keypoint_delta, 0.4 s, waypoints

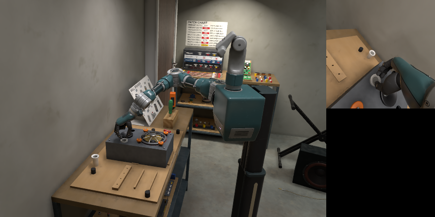R -197 682 1282, 0 100 0, -99 0 -12, 16, tips 15 31 124, 23 61 125, 6 62 125, -10 40 66, -21 39 59. Base. Camera 836, 1 37 93, 100 -2 0

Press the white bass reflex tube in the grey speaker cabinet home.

R500512500504499500495499499t500500501i500500500m500501501r500500500l501500500 B500500500
